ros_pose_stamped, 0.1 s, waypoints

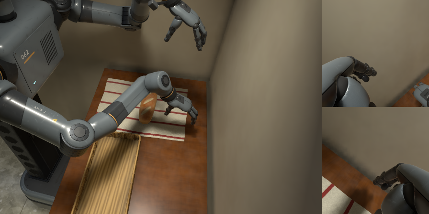R 627 94 104, 0 0 -100, 99 11 0, 95, tips 17 -9 123, 29 101 125, 6 103 125, -18 103 121. L 585 161 421, 0 0 -100, -100 0 0, 96, tips 17 13 122, 29 -106 123, 6 -107 125, -18 -107 121. Base. Camera 632 -575 943, -8 63 -77, 97 22 8
right_pose: {position: {x: 0.6272, y: 0.0943, z: 0.1041}, orientation: {x: 0.667, y: 0.745, z: 0.001, w: 0.001}}
right_gripper: {position: 0.0948}
right_thumb: {thumb_x: 0.0168, thumb_y: -0.0095, thumb_z: 0.1229}
right_index: {index_x: 0.0285, index_y: 0.1006, index_z: 0.1253}
right_middle: {middle_x: 0.0056, middle_y: 0.1031, middle_z: 0.1248}
right_ring: {ring_x: -0.0176, ring_y: 0.1028, ring_z: 0.1213}
left_pose: {position: {x: 0.5849, y: 0.1610, z: 0.4210}, orientation: {x: 0.707, y: -0.707, z: 0.000, w: 0.000}}
left_gripper: {position: 0.0960}
left_thumb: {thumb_x: 0.0169, thumb_y: 0.0126, thumb_z: 0.1220}
left_index: {index_x: 0.0291, index_y: -0.1060, index_z: 0.1235}
left_middle: {middle_x: 0.0056, middle_y: -0.1069, middle_z: 0.1246}
left_ring: {ring_x: -0.0180, ring_y: -0.1070, ring_z: 0.1210}
base: {forward: 0.0000, left: 0.0000, turn_left: 0.000}

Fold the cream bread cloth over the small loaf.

right_pose: {position: {x: 0.6284, y: 0.0947, z: 0.0883}, orientation: {x: 0.664, y: 0.747, z: 0.000, w: 0.002}}
right_gripper: {position: 0.0760}
right_thumb: {thumb_x: 0.0169, thumb_y: 0.0031, thumb_z: 0.1236}
right_index: {index_x: 0.0275, index_y: 0.0922, index_z: 0.1249}
right_middle: {middle_x: 0.0056, middle_y: 0.0929, middle_z: 0.1248}
right_ring: {ring_x: -0.0166, ring_y: 0.0930, ring_z: 0.1213}
left_pose: {position: {x: 0.5847, y: 0.1609, z: 0.4213}, orientation: {x: 0.707, y: -0.707, z: 0.000, w: 0.000}}
